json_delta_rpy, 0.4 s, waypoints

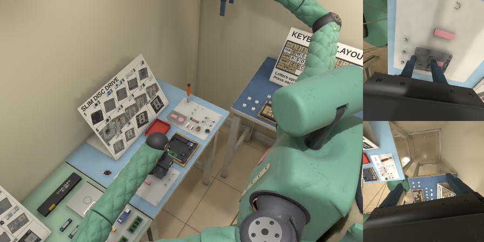R 543 -718 1225, 0 0 -100, 0 -100 0, 110. L 538 -15 824, 0 0 -100, 100 -7 0, 40. Camera 174 535 1978, 27 -57 -78, -90 -44 0

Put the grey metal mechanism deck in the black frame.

{"right": {"position": {"x": 0.9, "y": 0.5, "z": 0.1}}, "left": {"position": {"x": -0.4, "y": 0.6, "z": 5.0}, "rotation": {"roll": -0.2, "pitch": -0.1, "yaw": -0.1}, "grip": 0.34}}
